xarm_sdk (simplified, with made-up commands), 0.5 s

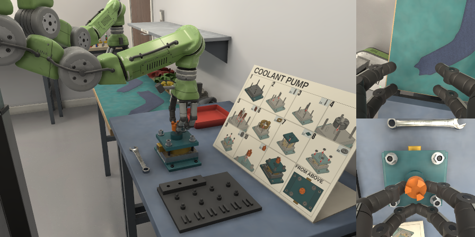R 499 -50 106, -9 -1 -100, -23 97 1, 19, tips 19 -17 146, 18 18 146, -18 5 145, -18 -4 145. L 296 561 170, 0 0 -100, 92 39 0, 55, tips 19 35 146, 18 -36 146, -18 -35 147, -18 35 146. Base. Camera 369 -899 481, 13 92 -38, 99 -14 -1
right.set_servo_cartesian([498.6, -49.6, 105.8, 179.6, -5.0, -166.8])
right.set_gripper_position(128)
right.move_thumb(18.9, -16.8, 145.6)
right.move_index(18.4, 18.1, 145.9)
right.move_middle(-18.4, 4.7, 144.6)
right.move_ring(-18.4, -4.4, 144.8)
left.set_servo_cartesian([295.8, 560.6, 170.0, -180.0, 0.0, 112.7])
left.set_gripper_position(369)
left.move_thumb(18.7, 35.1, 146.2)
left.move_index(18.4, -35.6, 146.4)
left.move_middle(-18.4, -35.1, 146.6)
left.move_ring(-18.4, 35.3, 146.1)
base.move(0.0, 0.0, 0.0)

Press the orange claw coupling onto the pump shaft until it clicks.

right.set_servo_cartesian([497.4, -49.3, 94.3, 179.6, -4.8, -166.9])
right.set_gripper_position(29)
right.move_thumb(18.7, 12.9, 128.7)
right.move_index(18.4, -23.9, 119.5)
right.move_middle(-18.4, -31.7, 117.3)
right.move_ring(-18.4, 31.9, 116.6)
left.set_servo_cartesian([295.9, 560.5, 169.9, -180.0, 0.0, 112.7])
left.move_thumb(18.7, 34.9, 146.2)
left.move_index(18.4, -36.2, 146.3)
left.move_middle(-18.4, -34.9, 146.6)
left.move_ring(-18.4, 35.4, 146.2)
base.move(0.1, -0.1, 0.0)
